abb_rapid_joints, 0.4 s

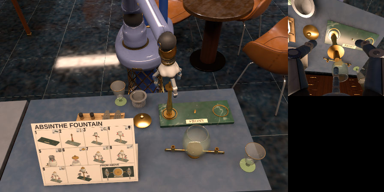R joints -9 27 27 103 -9 53 -47, 438 243 241, -5 7 -100, 7 100 6, 110, tips 0 -63 146, 55 31 147, -54 32 146. Torso joints 588. Base. Camera 1256 309 1065, -66 -16 -74, -17 98 -5
MoveAbsJ [-9.0,26.5,26.7,103.3,-8.6,53.1,-47.4], vmax, fine, tool0;
g_MoveTo 109.9;
Set_thumb [0.0,-63.0,146.4];
Set_index [54.6,31.5,146.9];
Set_middle [-54.2,31.6,146.4];
Set_torso [588.4];
Set_base [0.0,0.0,0.0];

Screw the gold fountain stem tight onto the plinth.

MoveAbsJ [-8.2,27.1,29.3,103.4,-12.7,53.5,-59.2], vmax, fine, tool0;
Set_thumb [0.0,-62.7,147.2];
Set_index [54.3,31.5,146.8];
Set_middle [-54.4,31.6,147.1];
